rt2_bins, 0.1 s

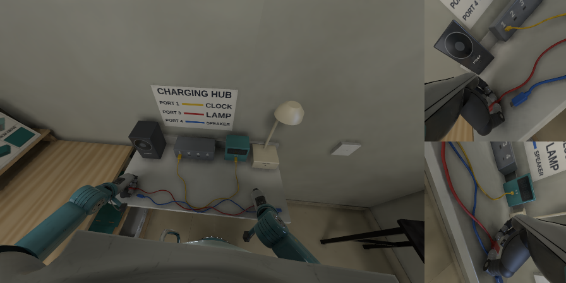R 314 -182 -1, 13 -42 -90, 96 28 0, 15, tips 16 26 105, 17 68 107, 6 44 74. L 314 393 -5, 1 7 -100, -100 -1 -1, 0, tips 17 -35 106, 19 -56 106, 7 -45 63. Base. Camera 114 9 632, 63 7 -77, 11 -99 0

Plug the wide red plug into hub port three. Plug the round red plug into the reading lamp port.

0 128 128 128 128 128 128 217 128 128 128 128 126 128 128 128 128 128 128 128 128 128 128 254 128 128 128 128 128 128 128 128 128 128 128 128
